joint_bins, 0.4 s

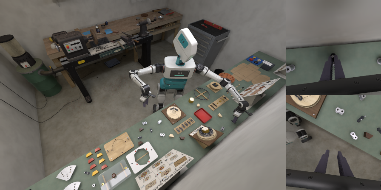R joints 105 61 -89 92 98 -104 -23, 468 -368 1030, 0 0 -100, 82 -58 0, 30. L joints 66 59 -56 57 66 -82 32, 558 591 878, 20 15 -97, 62 -79 0, 7. Torso joints 347. Base. Camera 1167 -365 2095, -61 -3 -79, -3 100 -1

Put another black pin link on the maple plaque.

128 128 128 128 128 128 128 59 129 129 128 130 128 126 129 9 128 128 128 128
